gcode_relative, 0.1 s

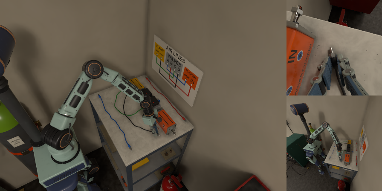R 571 -73 883, 17 -27 -95, -85 -53 0, 13. Base. Camera 132 -599 1947, 37 59 -72, 86 -51 2

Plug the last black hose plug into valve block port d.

G91 G1 X-2.2 Y2.1 Z8.2 A0.0 B0.0 C0.0 S0.0
